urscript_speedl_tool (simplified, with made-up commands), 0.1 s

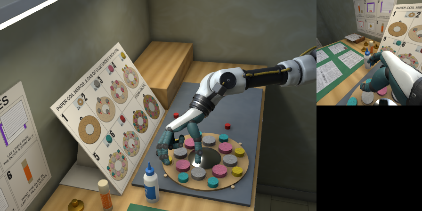R 21 593 681, -2 77 -64, -99 -12 -12, 67, tips 15 6 125, 24 87 125, 7 88 126, -10 40 66, -21 39 59. Base. Camera 684, -4 53 85, 100 7 0

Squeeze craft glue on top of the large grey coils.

speedl(in_tool([-0.015, 0.083, 0.000, -0.25, 0.59, 0.30]), a=5)
rq_move(78)
set_thumb([0.000, 0.000, 0.000])
set_index([0.000, 0.000, 0.000])
set_middle([0.000, 0.000, 0.000])
set_ring([0.000, 0.000, 0.000])
set_little([0.000, 0.000, 0.000])
set_base([0.000, 0.000, 0.00])
